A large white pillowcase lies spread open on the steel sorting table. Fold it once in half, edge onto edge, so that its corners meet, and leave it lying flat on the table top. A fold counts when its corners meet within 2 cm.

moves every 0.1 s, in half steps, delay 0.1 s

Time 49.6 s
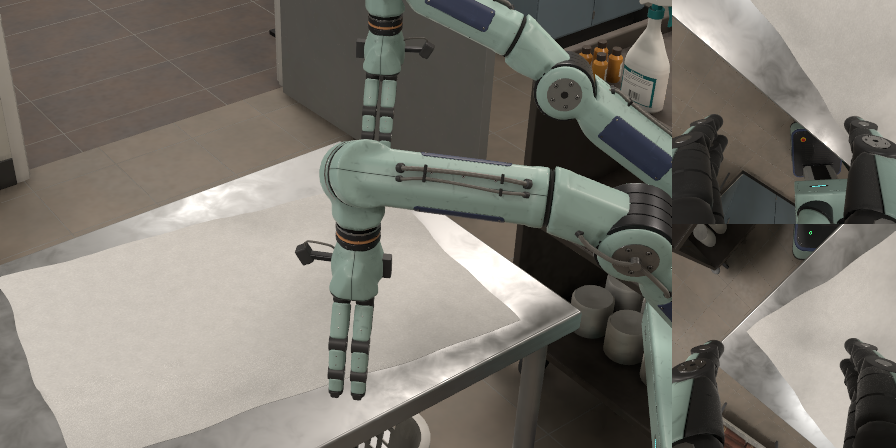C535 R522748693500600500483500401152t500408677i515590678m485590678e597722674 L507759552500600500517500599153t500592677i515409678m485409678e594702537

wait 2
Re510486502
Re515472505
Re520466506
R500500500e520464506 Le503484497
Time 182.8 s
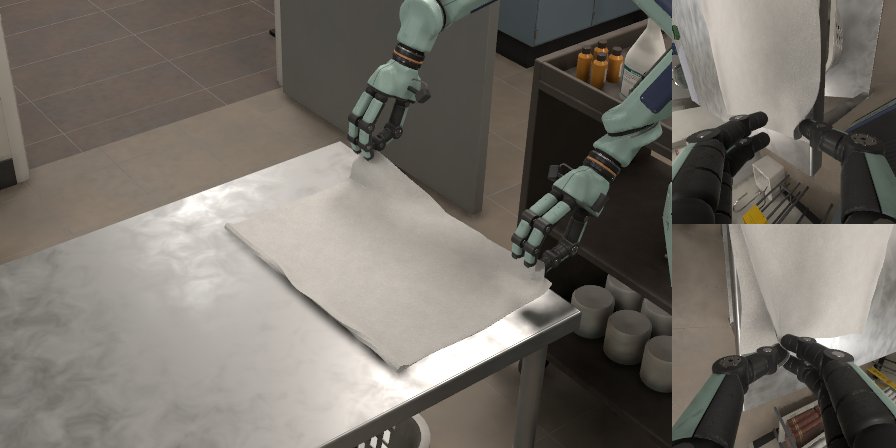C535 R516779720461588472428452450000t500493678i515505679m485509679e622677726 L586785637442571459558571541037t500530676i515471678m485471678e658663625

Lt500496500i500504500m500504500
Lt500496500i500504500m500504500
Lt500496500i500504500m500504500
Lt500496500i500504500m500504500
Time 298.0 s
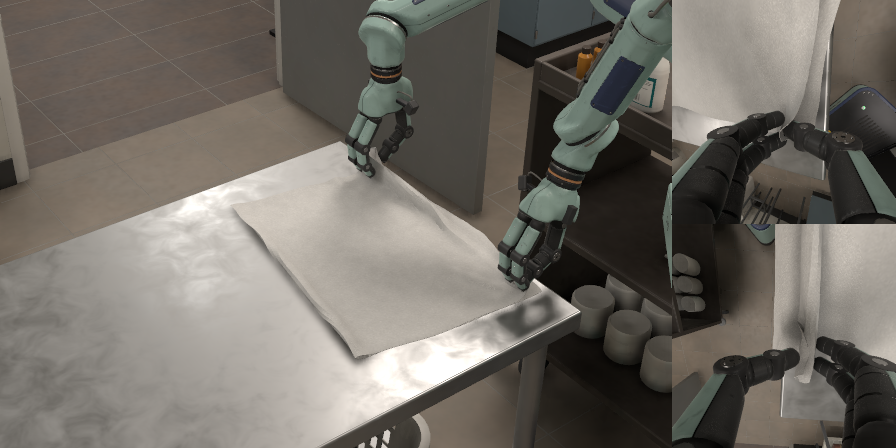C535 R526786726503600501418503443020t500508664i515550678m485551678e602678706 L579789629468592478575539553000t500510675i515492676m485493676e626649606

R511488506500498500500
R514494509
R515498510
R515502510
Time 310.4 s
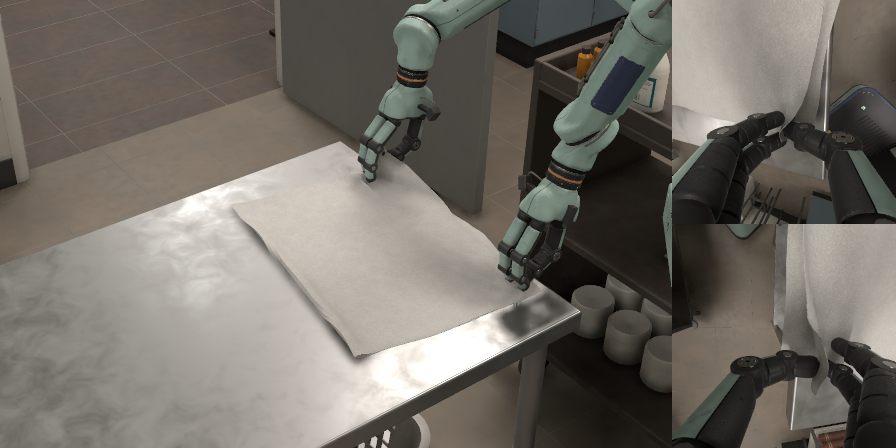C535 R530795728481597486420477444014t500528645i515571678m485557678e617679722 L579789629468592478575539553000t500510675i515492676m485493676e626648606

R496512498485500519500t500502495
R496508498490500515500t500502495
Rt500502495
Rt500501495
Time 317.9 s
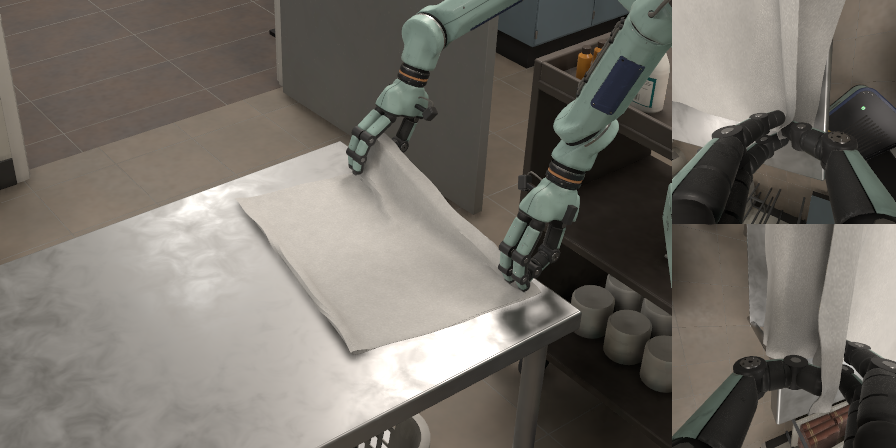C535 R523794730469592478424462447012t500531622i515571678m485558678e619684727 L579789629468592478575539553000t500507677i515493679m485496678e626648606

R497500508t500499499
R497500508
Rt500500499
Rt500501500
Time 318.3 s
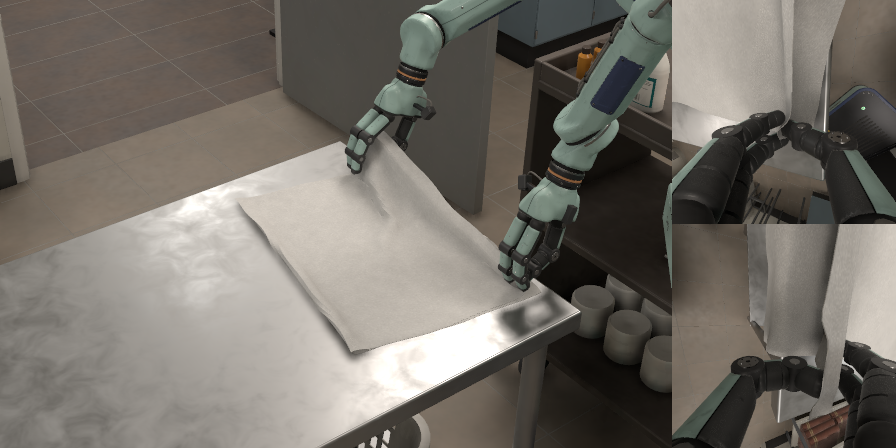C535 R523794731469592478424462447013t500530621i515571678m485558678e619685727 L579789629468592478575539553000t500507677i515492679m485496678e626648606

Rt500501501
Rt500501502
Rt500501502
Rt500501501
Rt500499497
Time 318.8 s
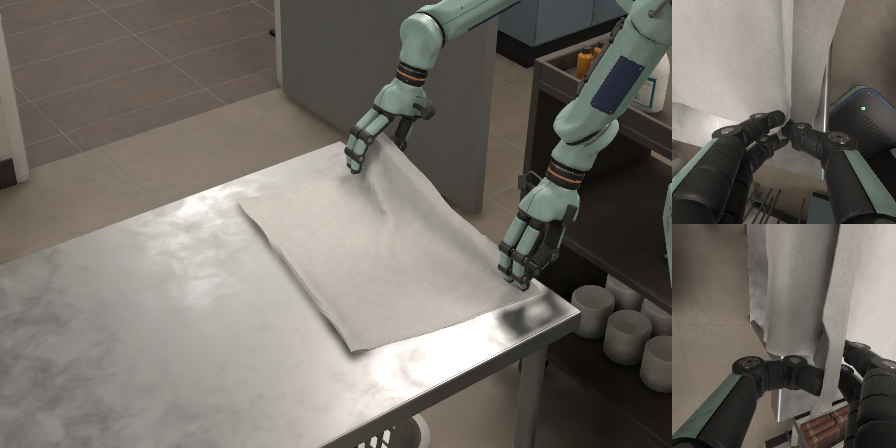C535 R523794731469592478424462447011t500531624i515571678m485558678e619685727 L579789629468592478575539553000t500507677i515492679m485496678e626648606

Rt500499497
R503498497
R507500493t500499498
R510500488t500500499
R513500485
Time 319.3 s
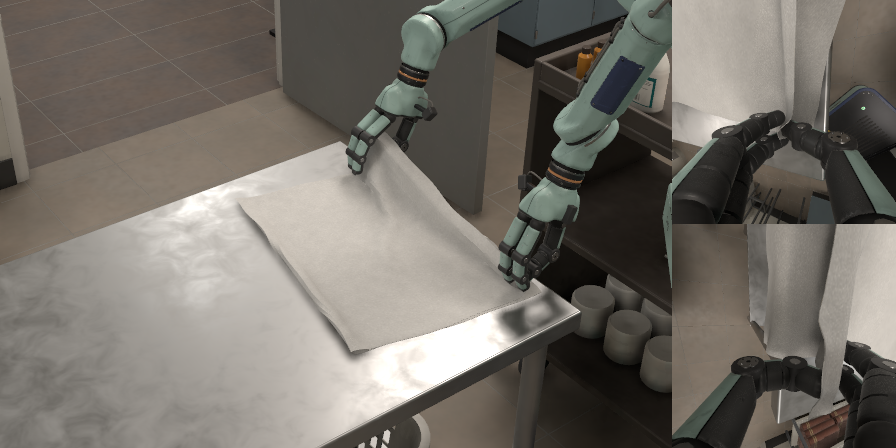C535 R524795729469592478424462447013t500530620i515571678m485558678e619683727 L579789629468592478575539553000t500507677i515492679m485496678e626648606

R510500485t500501501
R509500486
R505500490t500501502
Rt500501502
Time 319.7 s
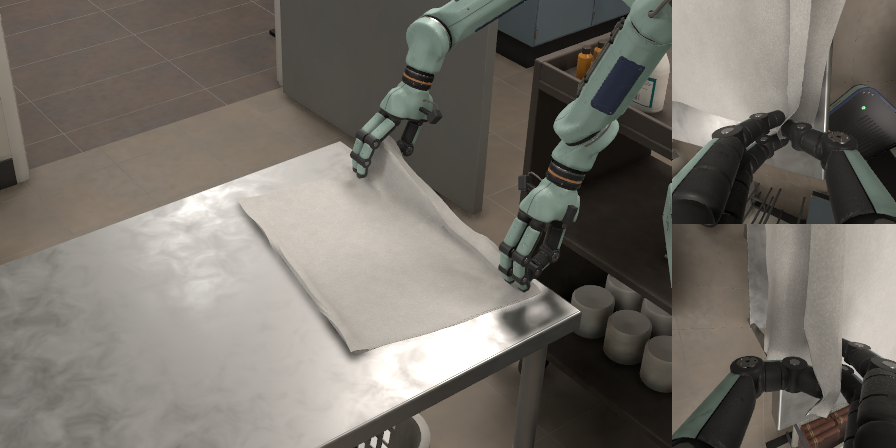C535 R526795727469592478424462447012t500531622i515571678m485558678e620682727 L579789629468592478575539553000t500507677i515492679m485496678e626649606

Rt500500501
Rt500499498
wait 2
Rt500499499 L499498499t500476487i500520490m500516492
L497496500t500493494i500505496m500501497
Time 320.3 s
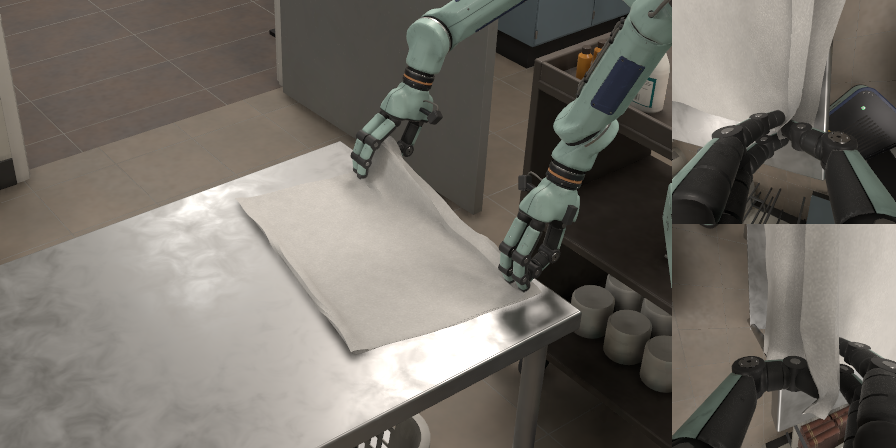C535 R526795727469592478424462447012t500530620i515571678m485558678e620682727 L579789629468592478575539553000t500507677i515492679m485496678e626648606

L496494498t500521500i500481500m500476501
Rt500501501 L496494498t500533500i500464499m500468501
L497494497t500535501i500463500m500460501
Rt500501502 L497494497t500525500m500474500
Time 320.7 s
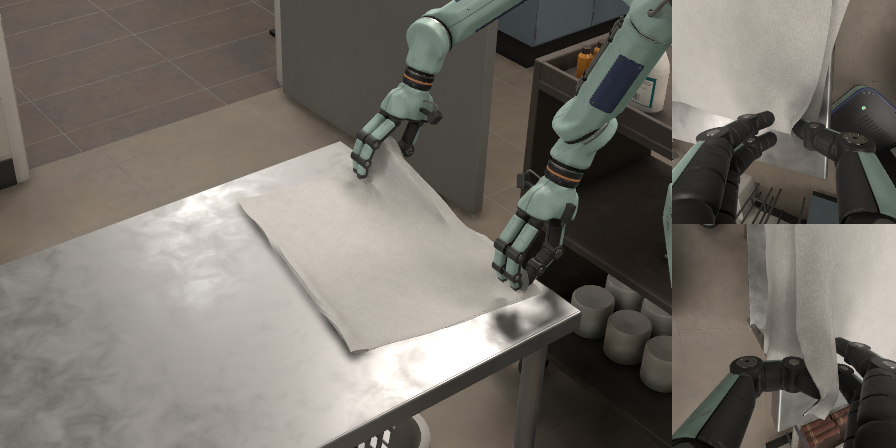C535 R526795727469592478424462447012t500530621i515571678m485558678e620682727 L578787629468592478575539553047t500535677i515464678m485467679e626648605

Rt500501502 L497494497m500487500
L497494497t500505500i500497500m500496500
Rt500499498 L496492498
L496492498
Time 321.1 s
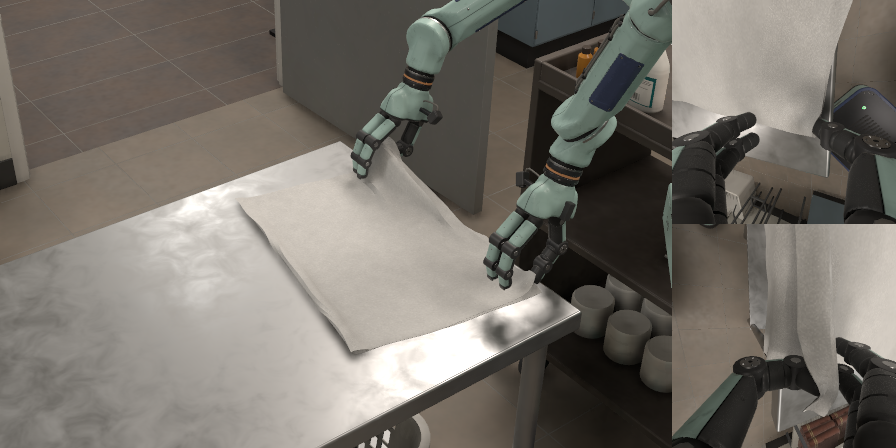C535 R526795727469592478424462447012t500531623i515571678m485558678e620682727 L578786628468592478575539553070t500547676i515454678m485455678e626647604

L496494498
L497496497
L497496497
L497496497
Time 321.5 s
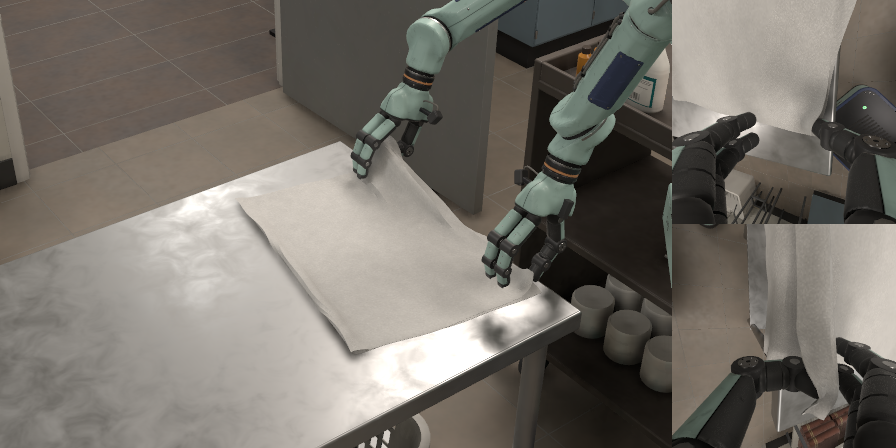C535 R526795727469592478424462447013t500530620i515571678m485558678e620682727 L577785628468592478575539553070t500547677i515454678m485454678e625646603

Rt500501501 L496496498
L497496500
Rt500501502
Rt500501502
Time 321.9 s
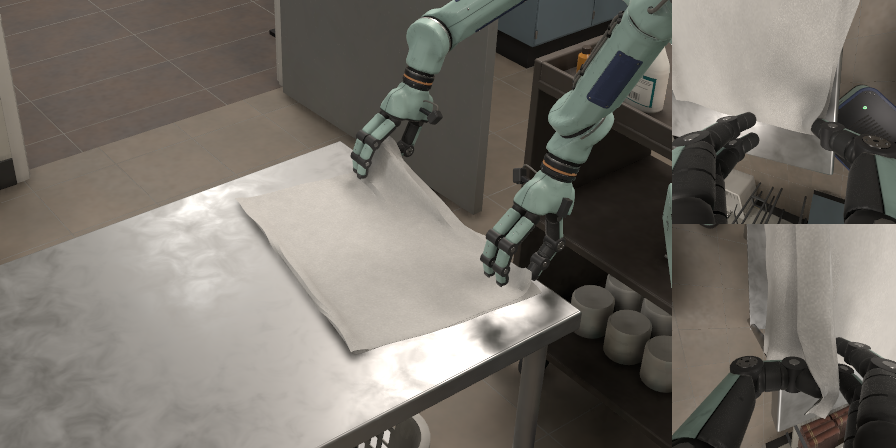C535 R526795727469592478424462447012t500531621i515571678m485558678e620682727 L577784628468592478575539553070t500547677i515454678m485454678e625646602

hold
Rt500499498
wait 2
L503498500
L506496503
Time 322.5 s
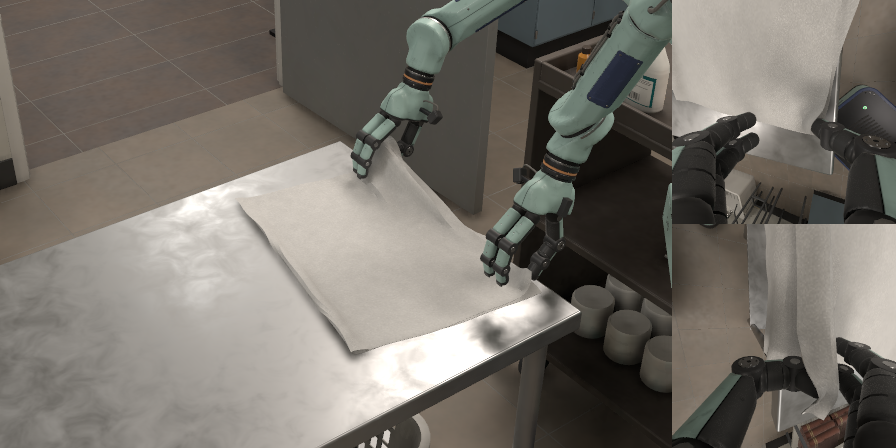C535 R526795727469592478424462447013t500530620i515571678m485558678e620682727 L577784628468592478575539553070t500547677i515454678m485454678e625646602

L508496506
Rt500501501 L510496507
L511492509
Rt500501502 L510488507
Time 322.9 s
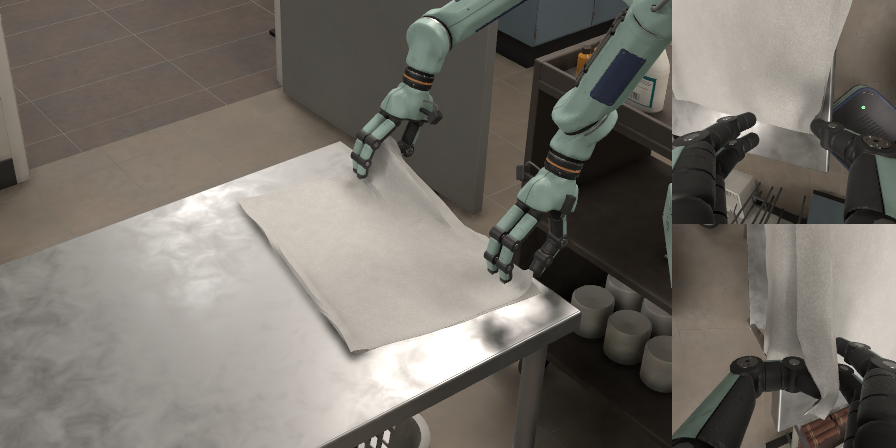C535 R526795727469592478424462447012t500530621i515571678m485558678e620682727 L579783629468592478575539553070t500547677i515454678m485454678e627645602

Rt500501502 L508484506
L506480503
Rt500499498 L504482502
L503486500
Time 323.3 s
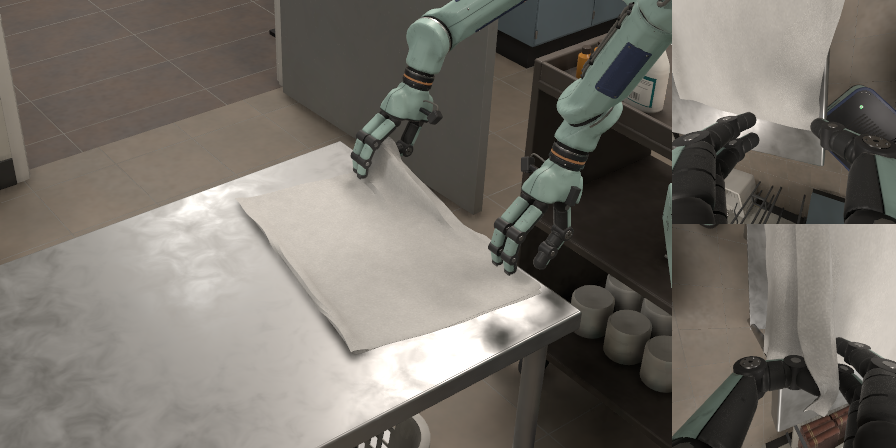C535 R526795727469592478424462447011t500531623i515571678m485558678e620682727 L580779630468592478575539553070t500547677i515454678m485454678e628643600

hold
Rt500499499
L500500500
hold
Rt500501501 L500498503501500501500
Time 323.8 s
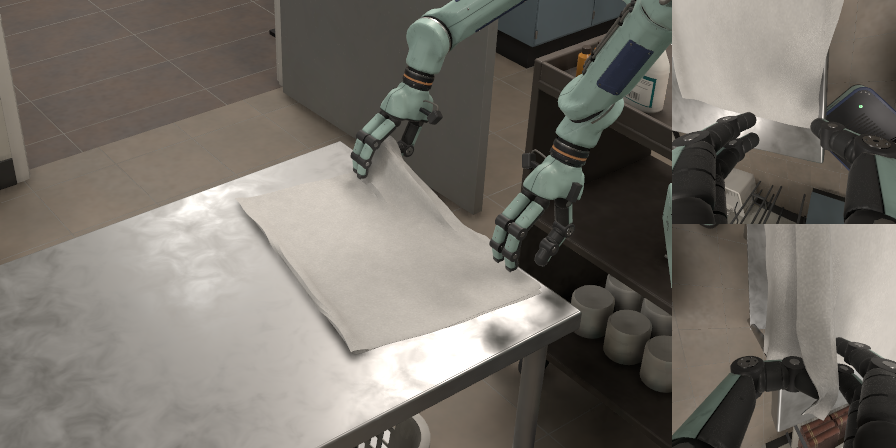C535 R526795727469592478424462447013t500529620i515571678m485558678e620682727 L580779630468592478575539553070t500547677i515454678m485454678e628643600

L498496510504502504500
Rt500501502 L496492520508506506500
Rt500501502 L493488534512508510500
L488486543516510515500
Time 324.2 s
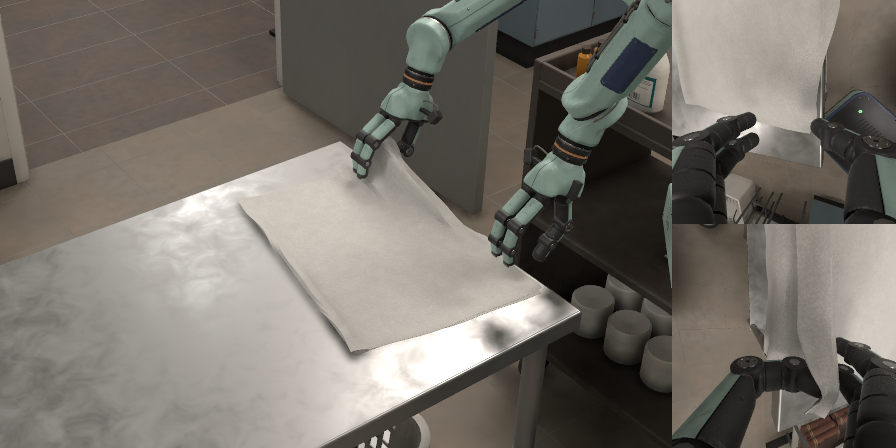C535 R526795726469592478424462447012t500530622i515571678m485558678e620682727 L579777635463592484575539552070t500547677i515454678m485454678e631642600

Rt500499498 L503504489496498496500
hold
hold
L501498499500500500500
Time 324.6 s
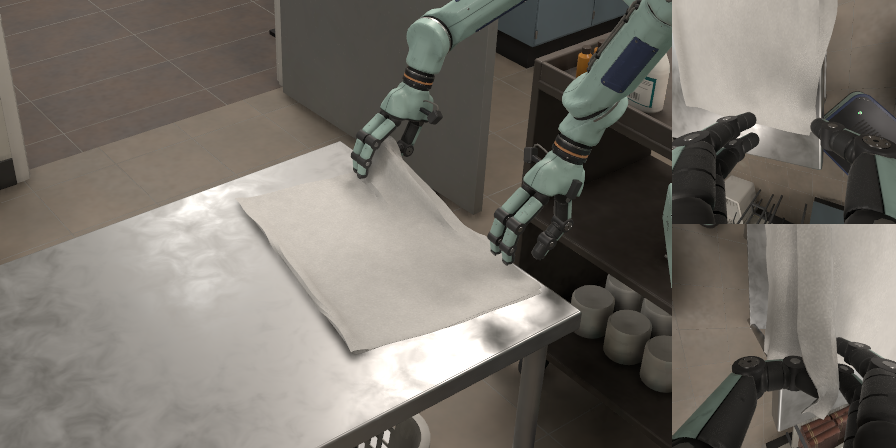C535 R525795726469592478424462447013t500530620i515571678m485558678e620682727 L579778633465592482576539552070t500547677i515454678m485454678e630642600

hold
L499500499
Rt500501501
L498498504501500501500
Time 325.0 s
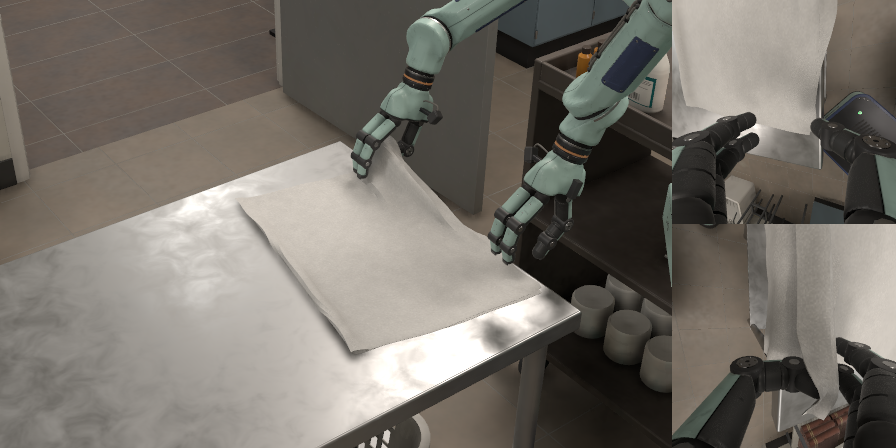C535 R526795726469592478424462447013t500530621i515571678m485558678e620682727 L579777633465592483576539552070t500547677i515454678m485454678e630642600

Rt500501502 L495494515505504506500
Rt500501502 L489492529511506512500
L501500499500500500500
Rt500499498
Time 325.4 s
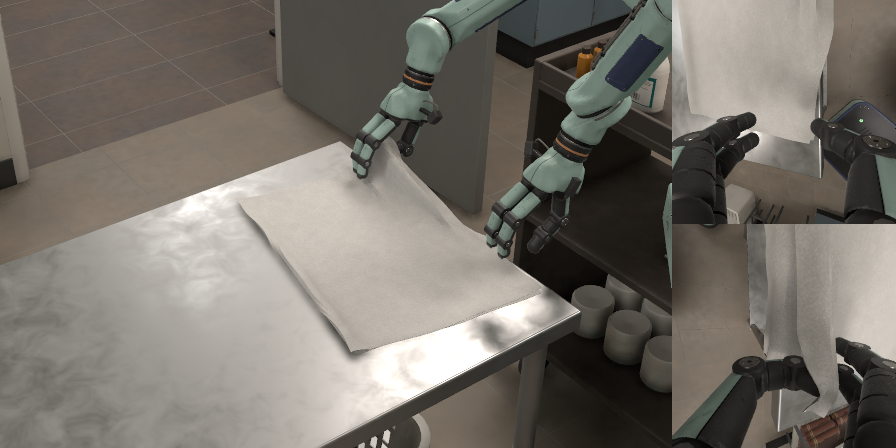C535 R526795727469592478424462447011t500531623i515571678m485558678e620682727 L579777636462591486575540552070t500547677i515454678m485454678e633642601

hold
L500500500
Rt500499499
hold
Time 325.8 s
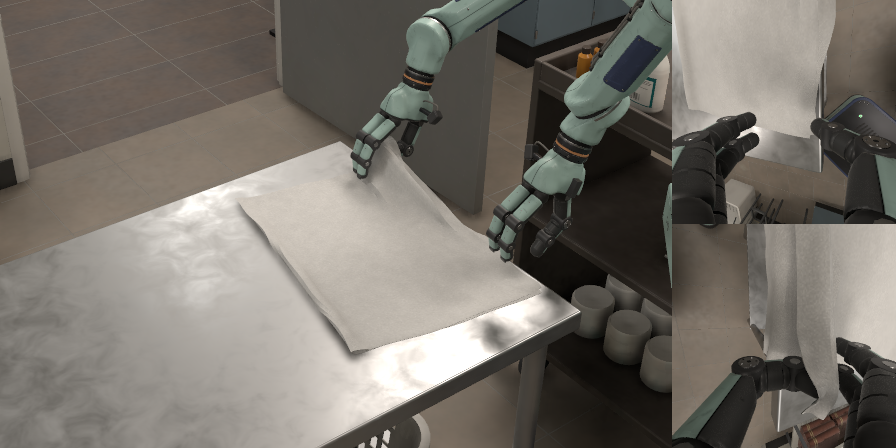C535 R526795727469592478424462447013t500530620i515571678m485558678e620682727 L579777635463592484576539552070t500547677i515454678m485454678e632642600

Ri500505500m500506500
Rt500501501i500499503m500507501
Rm500505501
Rt500501502i500500502m500504501
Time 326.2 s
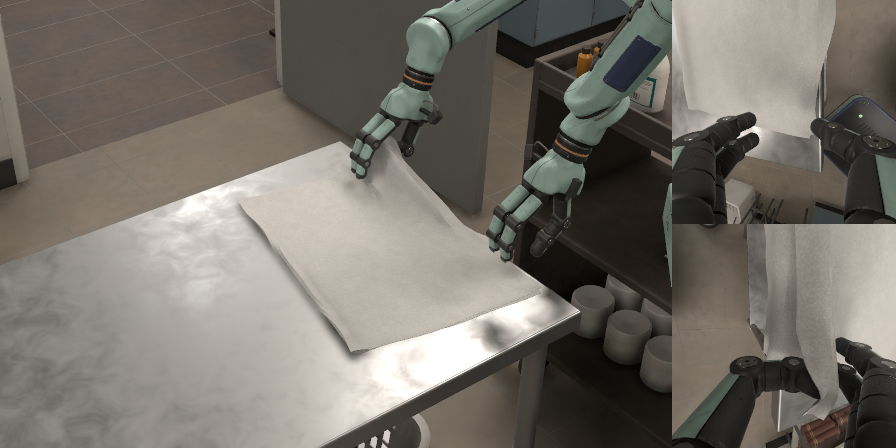C535 R526795726469592478424462447016t500530621i515572680m485565679e620682727 L579777635463592484576539552070t500547677i515454678m485454678e632642600

Rt500501502i500504501m500504501
Ri500506500m500505501
Rt500499498i500506500m500505501
Ri500506499m500505500
Rt500499497i500506499m500506500
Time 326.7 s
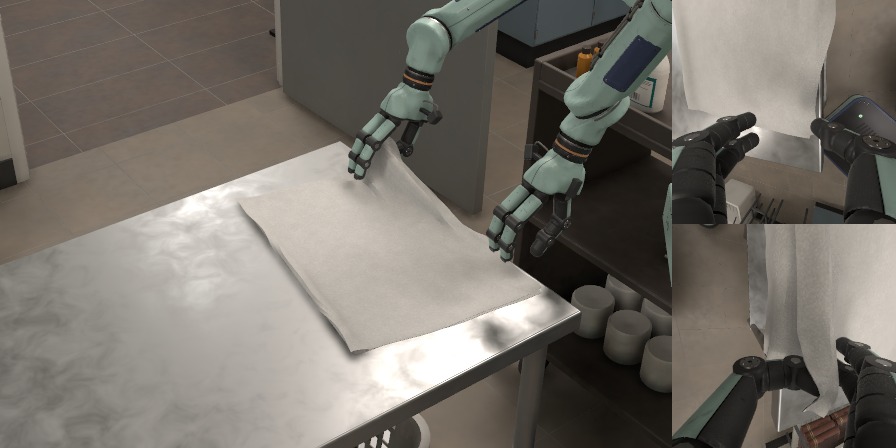C535 R526795726469592478424462447023t500530621i515580680m485571680e620682727 L579777635463592484576539552070t500547677i515454678m485454678e632642600

Ri500506499m500506500
Ri500505499m500505500
Rt500500501i500505499m500505500
Ri500505499m500505499
Rt500501502i500505499m500506499
Rt500501502m500506499
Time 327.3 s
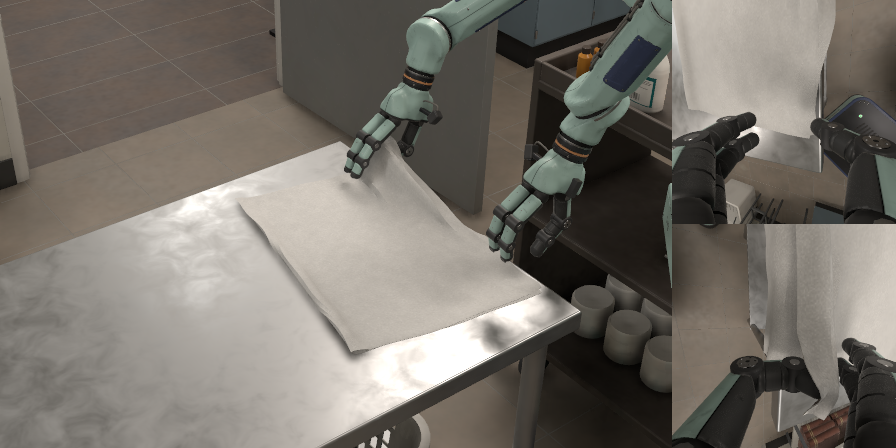C535 R526795726469592478424462447032t500530621i515588679m485580680e620682727 L579777635463592484576539552070t500547677i515454678m485454678e632642600

Rt500501502i500501500
Rt500501502m500505499 L498496507503502503500
R499498499t500501503m500505499 L495494518507504507500
R497496497t500501504 L490490531511508512500
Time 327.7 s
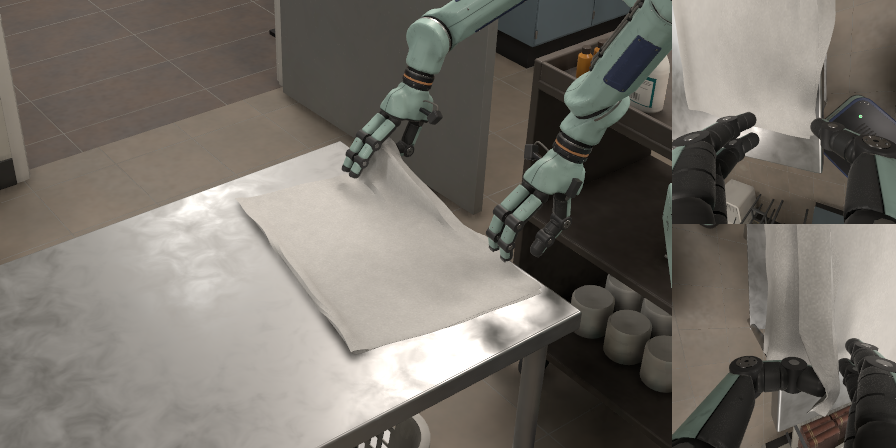C535 R526795726469592478424462447035t500531623i515591678m485587679e620682727 L579776636462591486576540552070t500547677i515454678m485454678e633642601

R497494497t500501504 L487488539515510513500
R496494496t500501503 L485484549519512518500
R496496496 L484484556520512519500
R496496496 L481486562520512519500
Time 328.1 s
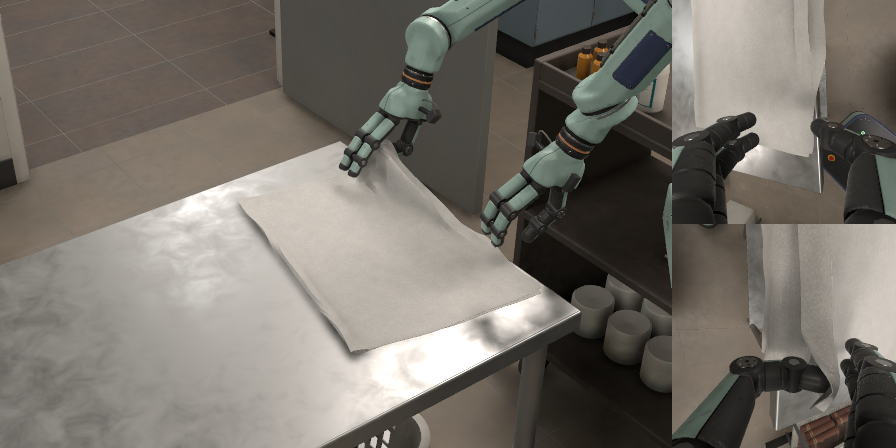C535 R525794726469592478424462447036t500533628i515591678m485591678e620681726 L575774646451587500575542551070t500547677i515454678m485454678e643642604

R497496497 L475492564520512519500
R497496497 L471498565516512518500
L471502565514510515500
R500498500 L468506562514508512500
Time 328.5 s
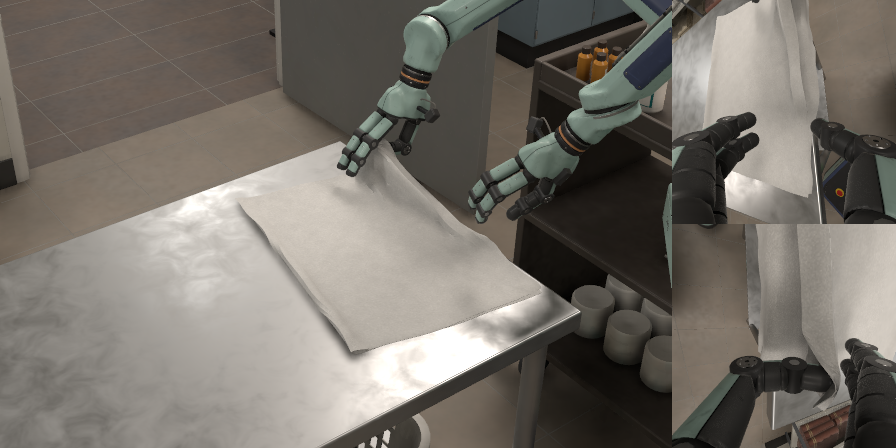C535 R524793725469592478424462447035t500533628i515591678m485591678e620681726 L571772658443581513574544551070t500547677i515454678m485454678e653647611

R500498500 L467508558512508510500
L465506557511506512500
L464506558511506512500
L464508558510508510500
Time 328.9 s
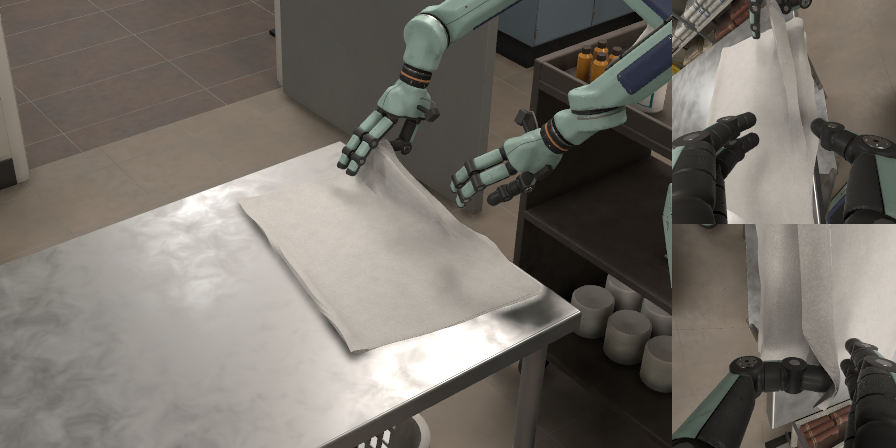C535 R524793725469592478424462447035t500533628i515591678m485591678e620681726 L564774671438575523573545551070t500547677i515454678m485454678e660658621

L464510558511508509500
L465512557511506509500e511566539
L467512558510506510500e507564534
L468512554510506510500
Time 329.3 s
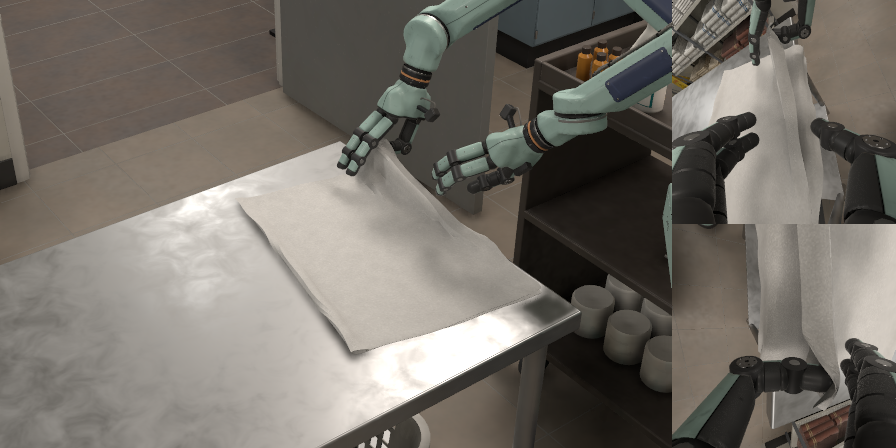C535 R524792725469592478424462447035t500533628i515591678m485591678e620681726 L556776685434568531573547551070t500547677i515454678m485454678e662674631

L470514547508506509500
L472512540505504506500
R499498499 L476514533506502503500
L481516526
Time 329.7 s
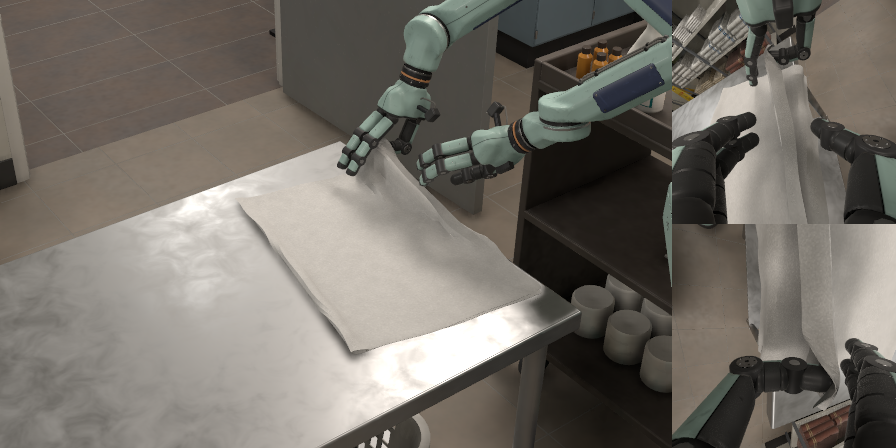C535 R524793725469592478424462447035t500533628i515591678m485591678e620681726 L549778695432564537572548550070t500547677i515454678m485454678e659683635

L484518521
L485516519
L485516516
L488514514
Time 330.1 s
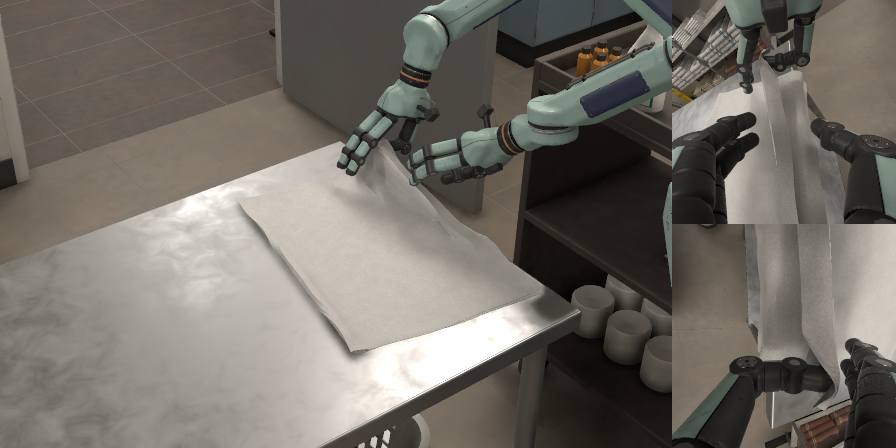C535 R524792725469592478424462447035t500533628i515591678m485591678e620681726 L546782699432563537572548551070t500547677i515454678m485454678e655687636

L490512512
L491510511
L493508510
L497504506
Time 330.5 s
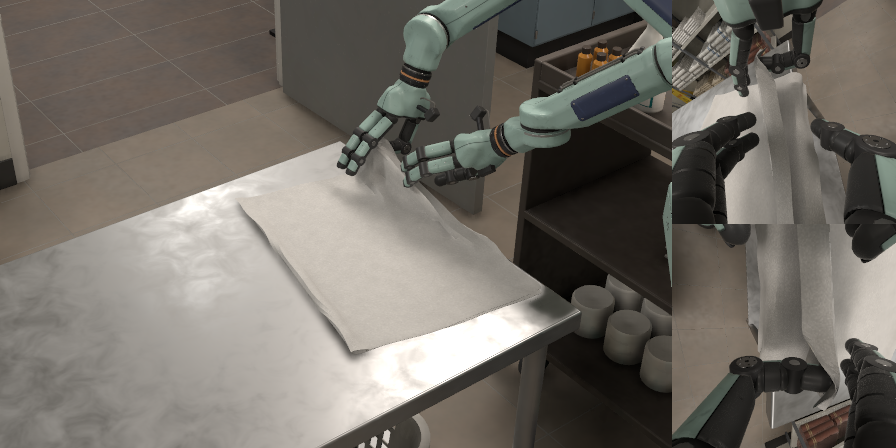C535 R524792725469592478424462447035t500533628i515591678m485591678e620681726 L544785702432563537572547551070t500547677i515454678m485454678e652690637

hold
hold
L500500500
hold
L494500497
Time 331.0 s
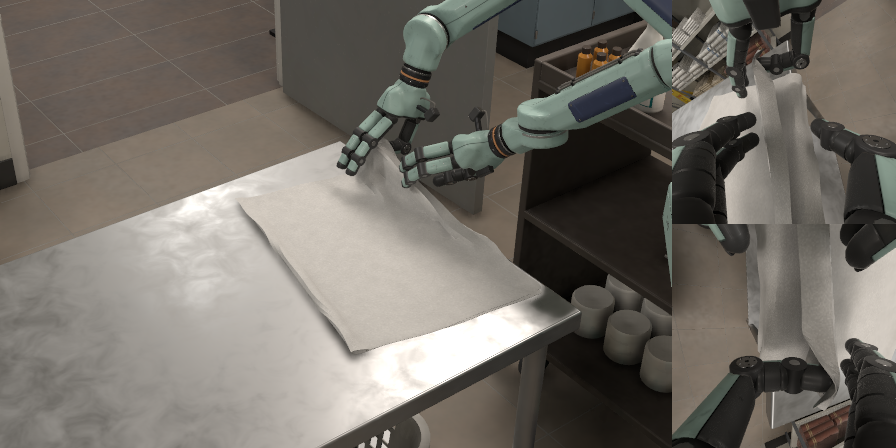C535 R524792725469592478424462447035t500533628i515591678m485591678e619681726 L543785703432563538572547551070t500547677i515454678m485454678e652690637

L488498492
L482498487500500503500
L478500485
L479502484
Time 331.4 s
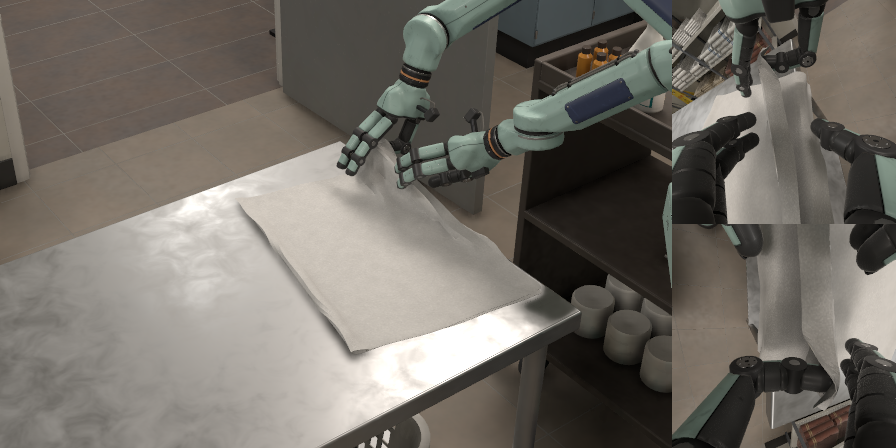C535 R524792725469592478424462447035t500533628i515591678m485591678e619681726 L540785700431562538571548551070t500547677i515454678m485454678e651691637

L478500485500502500500
L479500486
L481496488
L482496487
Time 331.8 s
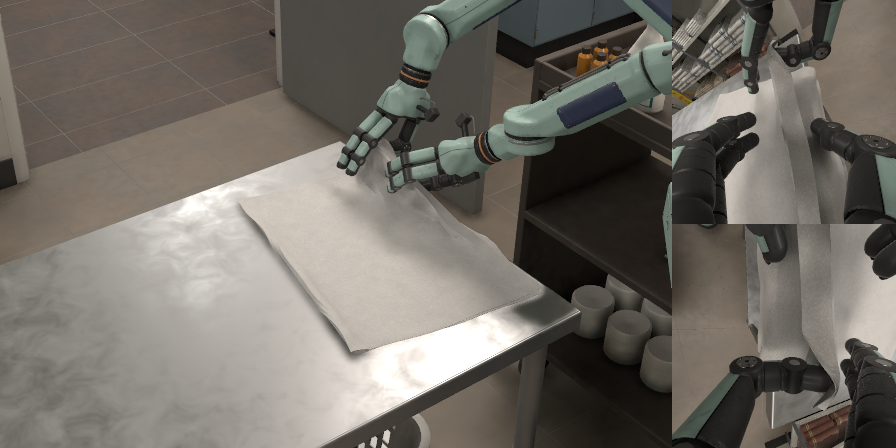C535 R524792725469592478424462447035t500533628i515591678m485591678e619681726 L536785698432562538572548550070t500547677i515454678m485454678e648691637

L481496485
L483498488
L488498492
L493498495
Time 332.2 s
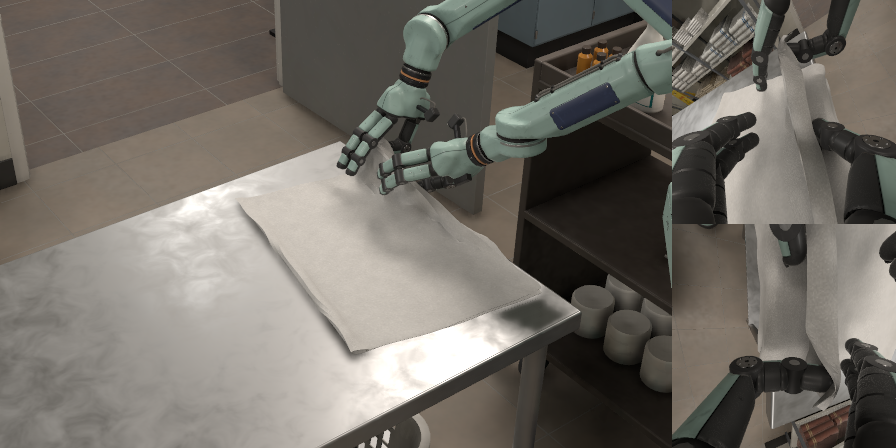C535 R524792725469592478424462447035t500533628i515591678m485591678e620681726 L532784695432562538572548550070t500547677i515454678m485454678e646691637

hold
hold
hold
L503502503t500497500i500503500m500503500
L504502504t500495500i500505500m500505500
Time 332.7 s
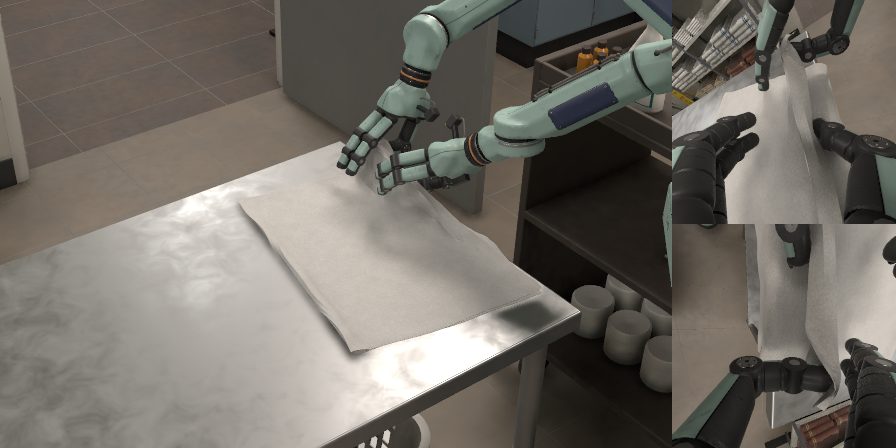C535 R524792725469592478424462447035t500533628i515591678m485591678e619681726 L532784695432562538572548550069t500546677i515455678m485455678e645691637

L505502506t500495500
L505502506t500495500i500505500m500505500
L505504506t500495500i500505500m500505500
L505504506t500495500i500505500m500506500
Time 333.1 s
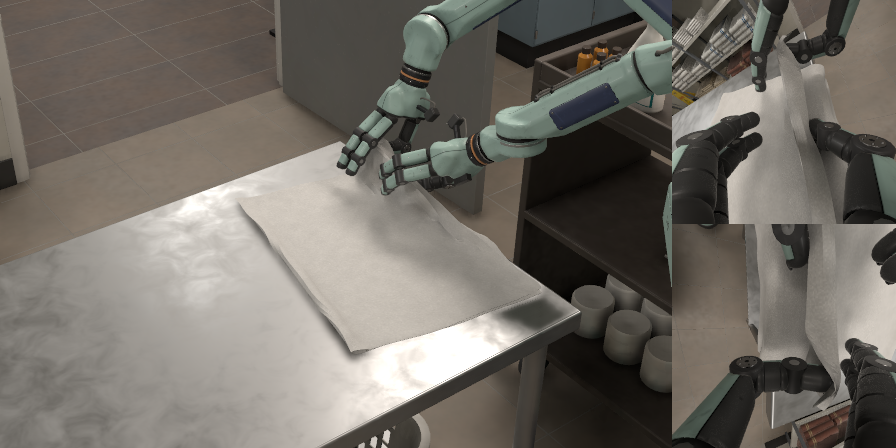C535 R524792725469592478424462447035t500533628i515591678m485591678e619681726 L533785696432562538572548550058t500540677i515460678m485460678e646691637

L507504505t500495500i500505500m500506500
L507502505t500495500i500505500m500506500
L507502505t500495500i500505500m500506500
L508502506t500495500i500505500m500506500
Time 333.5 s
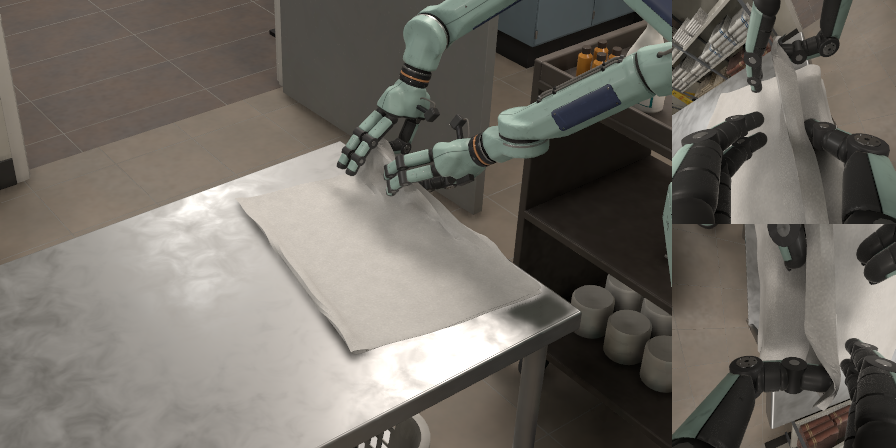C535 R524792725469592478424462447035t500533628i515591678m485591678e619681726 L534786698432562538572548550045t500534677i515466678m485467678e647692637

L507504505500498500500t500495500i500505500m500506500
L505504506t500495500i500505500m500506500
L504502504t500495500i500505500m500506500
L504500502t500495500i500505500m500506500
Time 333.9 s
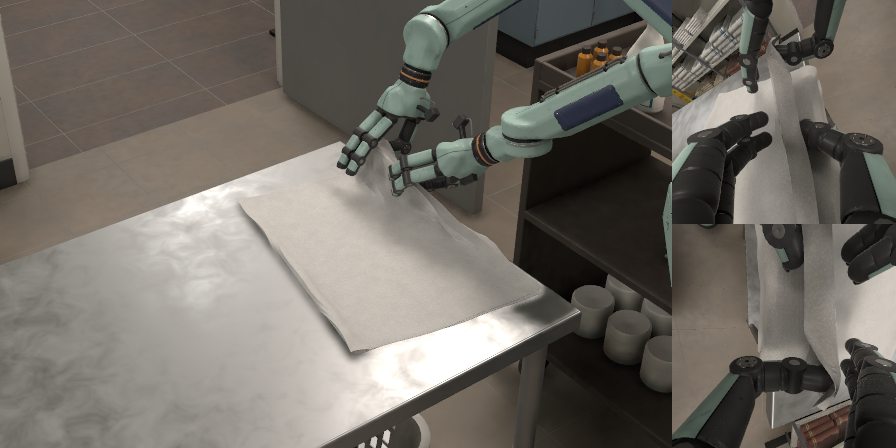C535 R524792725469592478424462447035t500533628i515591678m485591678e619681726 L536787699431562537571548551033t500528677i515472678m485474678e648693638

Lt500495500i500505500m500506500
Lt500495500i500505500m500506500
L500500500t500495500i500505500m500506500
Lt500495500i500505500m500506500
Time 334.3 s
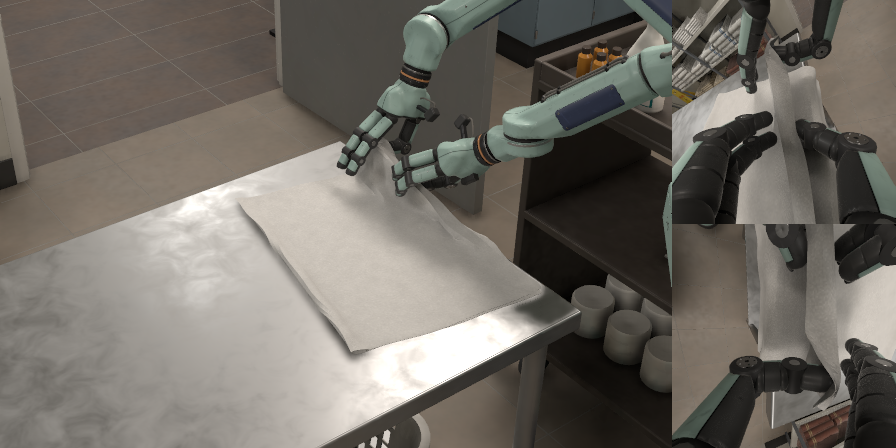C535 R524792725469592478424462447035t500533628i515591678m485591678e619681726 L536786699431562538571548551021t500522677i515478678m485481679e648693638

Lt500495500i500505500m500506499
Lt500495500i500505500m500506499
Lt500495500i500505500m500506500
Lt500495500i500505500
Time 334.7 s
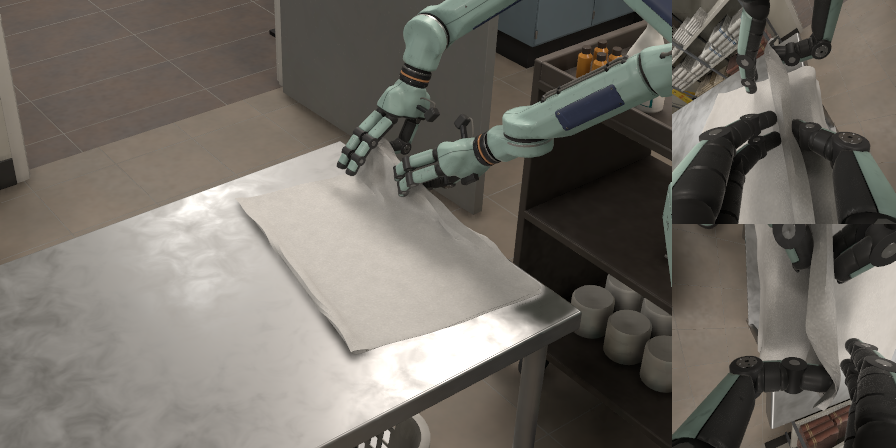C535 R524792725469592478424462447035t500533628i515591678m485591678e619681726 L536787699431562538571548551008t500516677i515483678m485488678e648693638

Lt500495500i500505500m500505500
Lt500495500i500505500m500506500
Lt500495500i500505500
Lt500495500i500505500m500505500
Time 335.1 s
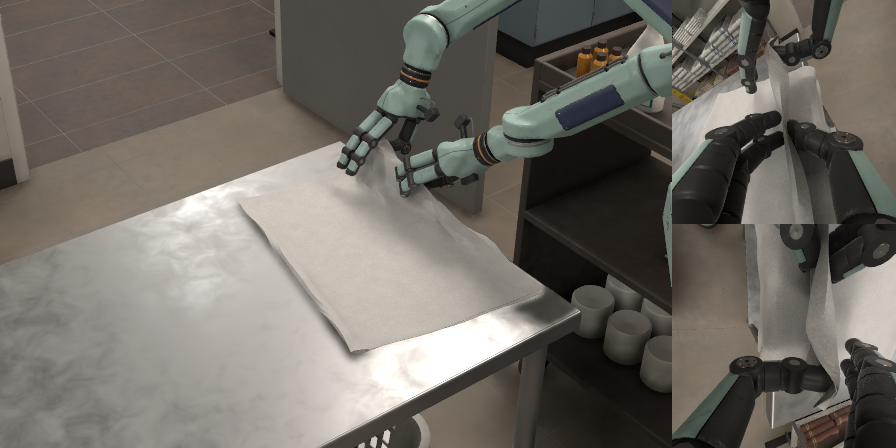C535 R524792725469592478424462447035t500533628i515591678m485591678e620681726 L536787699431562538571548551000t500511677i515488678m485493678e648693638

Lt500495500i500505500
Lt500494500i500505500
Li500506500
Lt500493497i500505498m500508497
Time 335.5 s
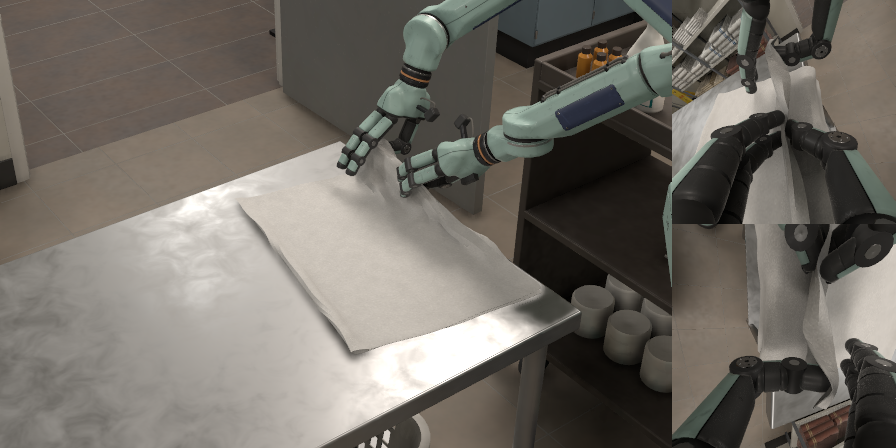C535 R524792725469592478424462447035t500533628i515591678m485591678e620681726 L536786699431562538571548551000t500508678i515493679m485493680e648693638

Lt500483491i500513494m500515493
Lt500475486i500519490m500521490
Lt500473485i500520490m500522489
hold
hold
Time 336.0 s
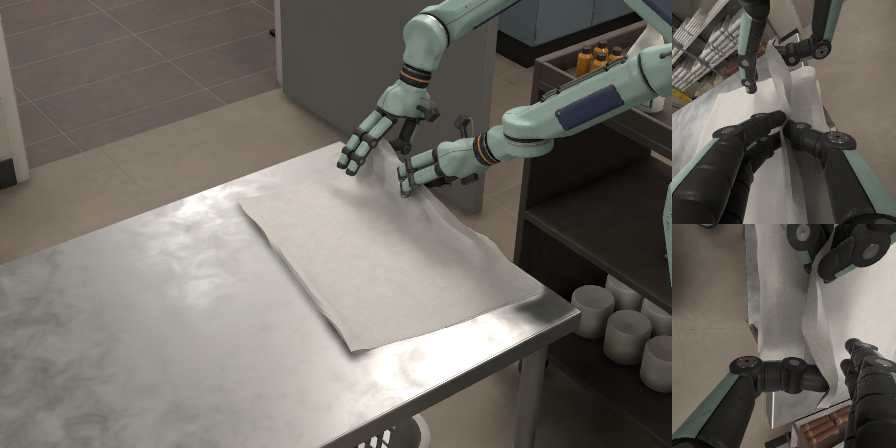C535 R524792725469592478424462447035t500533628i515591678m485591678e620681726 L536787699431562538571548551000t500507677i515494678m485495679e648693638

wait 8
R500500503
R497500506
R495500507
R494500505
R496500504
